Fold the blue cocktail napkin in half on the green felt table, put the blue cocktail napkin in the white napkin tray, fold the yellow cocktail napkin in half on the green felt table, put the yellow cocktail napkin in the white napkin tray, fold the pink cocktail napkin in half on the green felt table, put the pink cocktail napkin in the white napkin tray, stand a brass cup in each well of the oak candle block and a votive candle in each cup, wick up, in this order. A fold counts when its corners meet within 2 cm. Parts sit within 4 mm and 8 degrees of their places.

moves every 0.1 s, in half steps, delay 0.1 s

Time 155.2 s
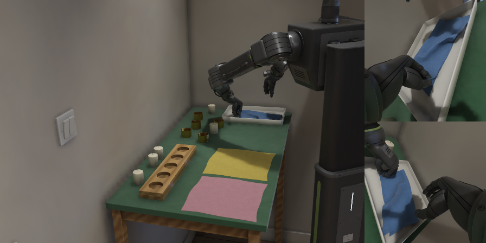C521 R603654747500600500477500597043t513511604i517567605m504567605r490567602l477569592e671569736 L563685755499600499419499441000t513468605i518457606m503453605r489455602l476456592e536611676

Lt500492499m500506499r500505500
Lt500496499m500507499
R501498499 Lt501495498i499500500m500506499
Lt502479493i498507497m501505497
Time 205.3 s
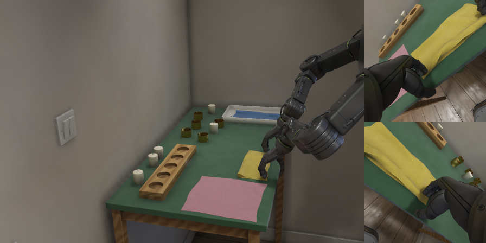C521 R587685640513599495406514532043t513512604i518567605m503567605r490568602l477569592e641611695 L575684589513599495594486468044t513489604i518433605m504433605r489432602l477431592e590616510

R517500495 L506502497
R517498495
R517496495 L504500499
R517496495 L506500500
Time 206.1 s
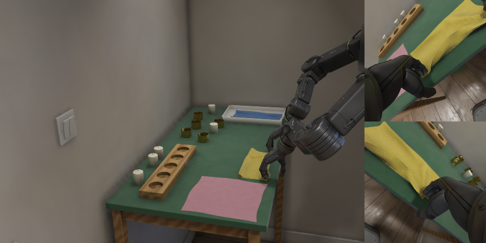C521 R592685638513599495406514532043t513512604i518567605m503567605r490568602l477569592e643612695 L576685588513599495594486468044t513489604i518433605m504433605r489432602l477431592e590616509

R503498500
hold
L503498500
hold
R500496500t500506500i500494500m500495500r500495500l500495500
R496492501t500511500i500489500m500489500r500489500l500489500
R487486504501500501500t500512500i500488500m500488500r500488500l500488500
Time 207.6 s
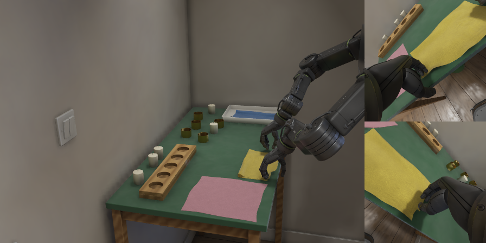C521 R583680641510599497406510533010t513529603i518551605m503553605r490552602l477554592e640609695 L577685588513599495594486468044t513489604i518433605m504433605r489432602l477431592e590616509

R490510501502500509500t500499501i500501501m500500501
R499510499m500501501
hold
R503502500500500503500i500502500
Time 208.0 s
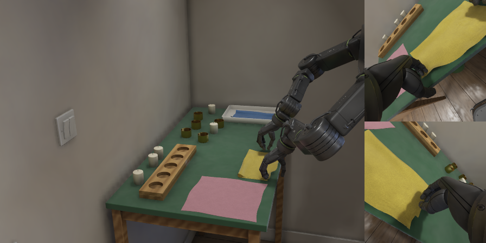C521 R580681642505600499406506533009t513530604i518551605m503552605r490553602l477554592e639610695 L576685588513599495594486468044t513489604i518433605m504433605r489432602l477431592e590616509

R503500500
hold
hold
hold
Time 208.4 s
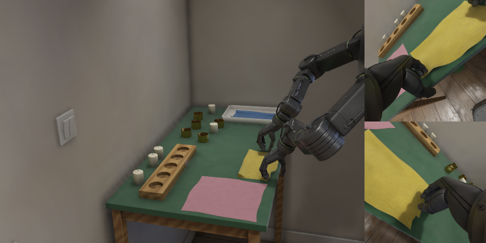C521 R580682642504600499406504533013t513527605i518553605m503553605r490553602l477554592e640610695 L576685588513599495594486468044t513489604i518433605m504433605r489432602l477431592e590616509

R503504497500500497500 L500500500
R503510494499500493500 L500502500500498500500
R503518489496500490500 L499502501
R505520487495500488500 L499504501
R505520487496500490500
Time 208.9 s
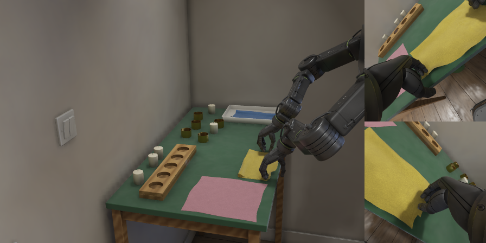C521 R580683641507600498406508533013t513527605i518553605m503553605r490553602l477554592e639611694 L576685588513599495594486468044t513489604i518433605m504433605r489432602l477431592e590617510

R505516490498500491500 L500502500
R505510493 L500500500
R503506497
L500500500
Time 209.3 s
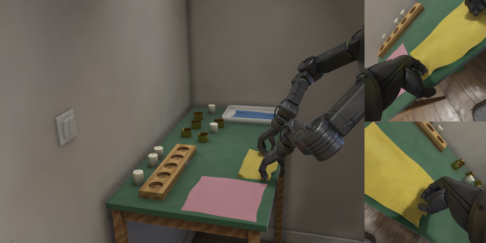C521 R581686639512599496406513532013t513527605i518552605m503553605r490553602l477554592e638612692 L576685589513599495594486468043t513489604i518433605m504433605r489432602l477431592e590617510

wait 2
R501502499
R499502501 L500500500
R496502504
R491502508 L497502500m499500500
R488500511m500501501 L497500500
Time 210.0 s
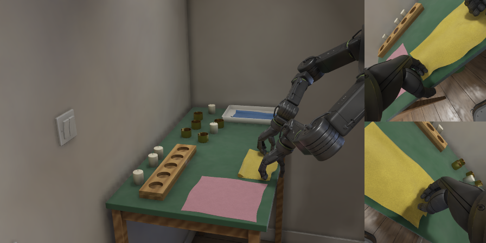C521 R580686640513599496406513532012t513527605i518551605m503552605r490553602l477554592e638612692 L576685589513599496594486468043t513489604i518433605m504433605r489432602l477431592e590617510

R487502512i500503501 L497500500
R485502511m500502501 L497500500
R485502511i500504501 L497500500
R487502509m500503501 L497502500
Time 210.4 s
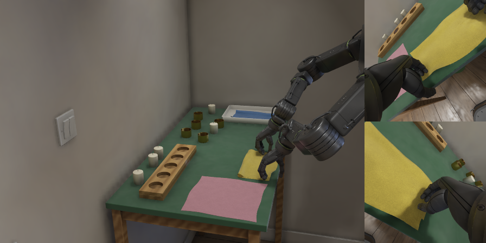C521 R578686641513599496406513532011t513527605i518550605m503551605r490553602l477554592e637611692 L575685589513599496594486468042t513489604i518434605m503433605r489432602l477431592e590617510

R487502512i500505502m500504502 L496502501i500498500
R487504512i500506502 Lm501499500
R488504511m500504502 L497500500i500497500
R491504508i500507501 L499500501
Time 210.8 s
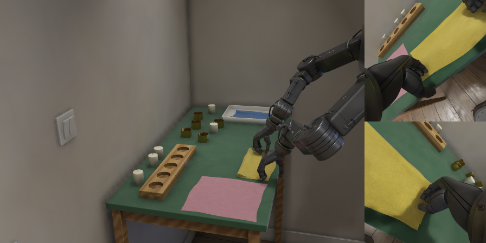C521 R576686643513599496406513532011t513527605i517550605m504551605r490553602l477554592e637611692 L574686589513599496594486468042t513489604i518434605m503434605r489432602l477431592e590617510

Rm499505502 Li499497500
Ri500508502 Lm500499500
hold
Rm500506502
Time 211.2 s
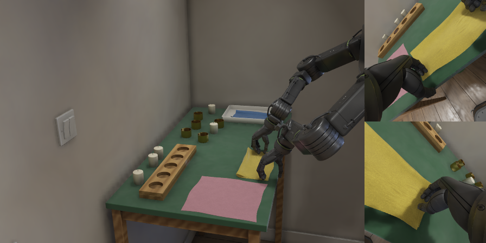C521 R575686643513599496406513532012t513527605i517551605m503551605r490553602l477554592e637611692 L574685589513599496594486468043t513489604i517433605m504433605r489432602l477431592e590617510

Ri501508502 Li500498500
R500502503t500498499i501509501m500507501r500501500l500502500 L500498500
R500492503t500493499i501516500m500513501r500506500l500507500 L500488500
R499480501t500487500i501523499m500520500r500509500l500510500 L497476500i501499500
R497460500t500487500i500524498m500521499r500510500l500512500 L493458504i501501500
R496444501i499508499m500510499r500509500 L486446508501500501500m500501500
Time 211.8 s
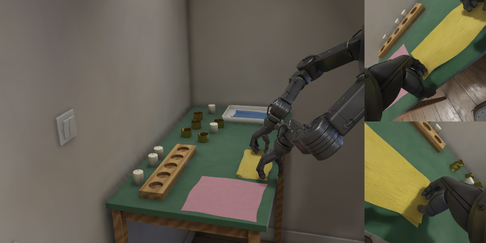C521 R574685644513599496406513532031t513521604i518565606m503564606r490558602l477561592e637610692 L574684589513599495594486468044t513489604i517431605m504432605r489432602l477431592e590616510

R491442502501500504500i499496501m500498500l500505500 L474444513503500506500i500502500
R487448504503500506500i500491501m500493500 L461450520502500509500
R483460502502500509500 L450460522504500510500
R480468502504498510500i500497500m500497500e491484502 L442470526504500510500e479484522
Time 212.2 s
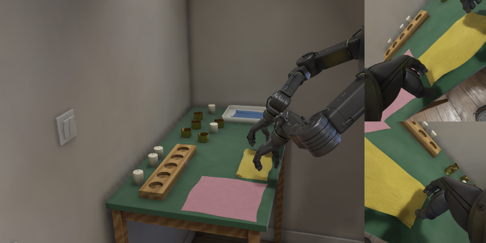C521 R573677644511599496406512533046t513512604i518570605m503570605r490567602l476569592e636607694 L570676591511599496594488468043t513489604i518433605m504433605r489432602l477431592e588613510

R479476503504500513500 L439478529502502511500
R480482502504500513500 L439484529504502513500
R481488503502500511500 L444488527504500513500
R483490502504500510500 L448490526505500512500
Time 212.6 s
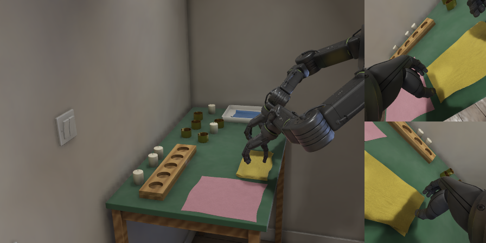C521 R569672645505600498406505532043t513512604i518567605m503567605r490567602l476569592e635605694 L559672595505600498594494468043t513489604i518433605m504433605r489432602l477431592e584611514

R486494502502500509500 L457494521504500510500
R490496501503500506500 L468496516502500509500
R496498501501500504500 L481498509
hold
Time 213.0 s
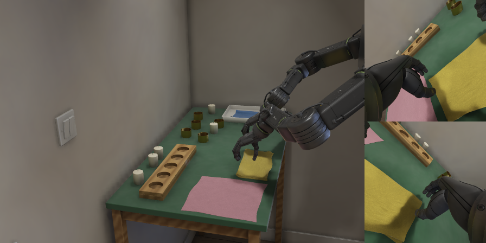C521 R566671645500600500405500532043t513512604i518567605m503567605r490567602l476569592e635605694 L551671599500600500595500468043t513489604i518433605m504433605r489432602l477431592e583611517

hold
hold
hold
hold
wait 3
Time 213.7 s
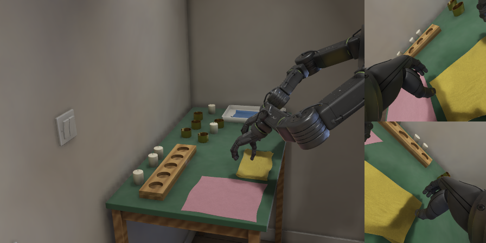C521 R565671645499600500405499532043t513512604i518567605m503567605r490567602l476569592e635605694 L550671600498600500595502468043t513489604i518433605m504433605r489432602l477431592e583611518

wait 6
R496502501 L497502503
R488508505 L493508504
R478514509 L484514506
R471520510 L480522508
R470526511 L478528509501500499500
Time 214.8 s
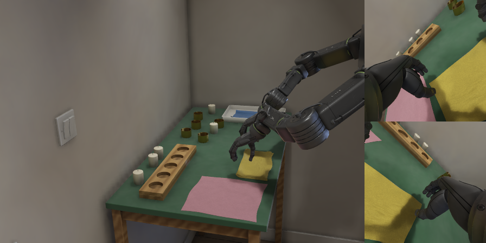C521 R563673646499600500405499532043t513512604i518567605m503567605r490567602l476569592e634606693 L548672601499600500595501468043t513489604i518433605m504433605r489432602l477431592e583612519

R470530511 L480532508
R473534512 L484536509e499508523
R476538509 L486538508500500500500
R481538506500500500500 L488538505
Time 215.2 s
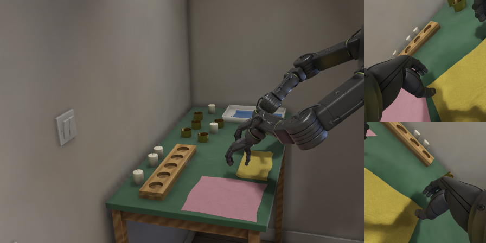C521 R558678648499600500405499532043t513512604i518567605m503567605r490567602l476569592e633607690 L545678602499600501595501468043t513489604i518433605m504433605r489432602l477431592e583614522

R488536505 L491536505
R494530503e491508484 L494530503500500500500
R496522501500500500500 L499524501
R499514501
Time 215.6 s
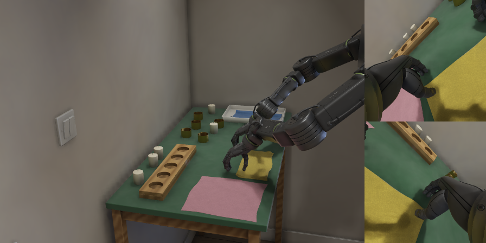C521 R555684649500600500405500532043t513512604i518567605m503567605r490567602l476569592e631610687 L543684603500600500595500468043t513489604i518433605m504433605r489432602l477431592e584615525

L501506499500500500500
hold
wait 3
R501500499 L501500501
R501502499
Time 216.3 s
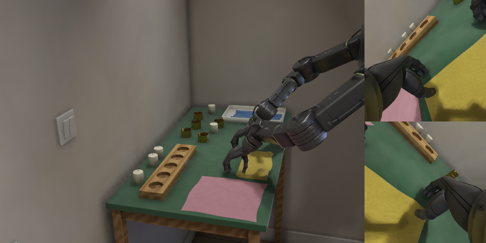C521 R555686649500600500405500532043t513512604i518567605m503567605r490567602l476569592e631610686 L543685603500600500595500467043t513489604i518433605m504433605r489432602l477431592e584616526

L503502500
R503504500
hold
R503504500 L501500499
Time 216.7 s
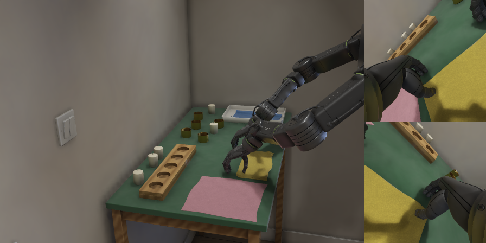C521 R555686649500600500405500532043t513512604i518567605m503567605r490567602l476569592e631610686 L543686603500600500595500467043t513489604i518433605m504433605r489432602l477431592e584616526

hold
R501502499 L501502499
hold
hold
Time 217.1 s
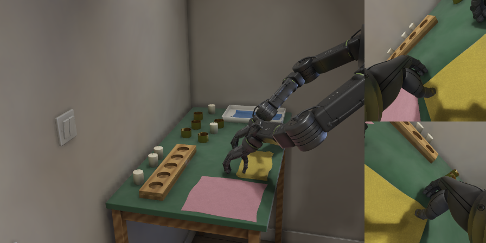C521 R555687649500600500405500532043t512512604i518567605m503567605r490567602l476569592e631611686 L543686603500600500595500467043t513489604i518433605m504433605r489432602l477431592e584616526

R503502500
hold
Rt501499501
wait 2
Rt501499500 L503500500
R507502499 L504502499
R511502498 L509502498
R517502495t501498500 L513502496
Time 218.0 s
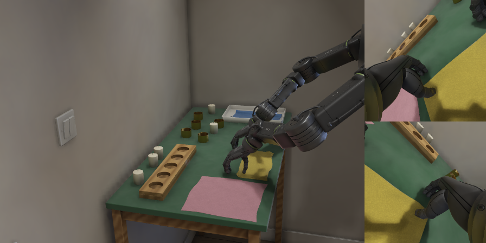C521 R555686649500600500405500532042t512512605i518567605m503567605r490567602l476569592e631611686 L543686603500600500595500467043t513488604i518433605m504433605r489432602l477431592e584617526

R521502494 L514502495
R523502492 L517500495
R523502492t500496500 L519502494t499502500
R523502492 L519502494
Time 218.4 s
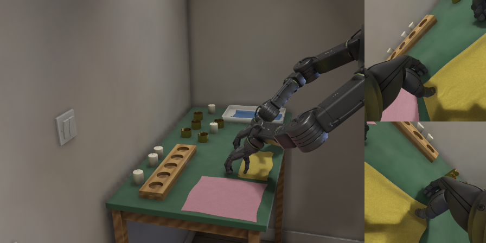C521 R558686648500600500405500532042t513513604i518567605m503567605r490567602l476569592e632611687 L545687603500600501595500468041t513487604i518433605m504433605r489432602l477431592e585617525

R523502492 L517502495t499503500
R521502494t500496500 L516500496t499504501
R520502495 L513502496
L510502496t500504501
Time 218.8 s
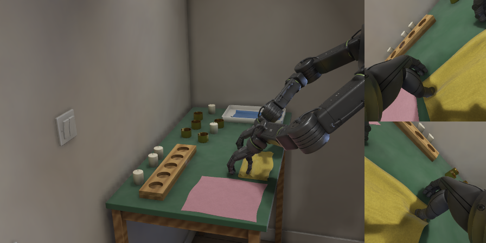C521 R561687647500600500405500532043t513512604i518567605m503567605r490567602l476569592e634612688 L547687602500600500595500467041t512487604i518433605m504433605r489432602l477431592e585617524

Lt500504500
Lt500505500
Lt501506500
hold
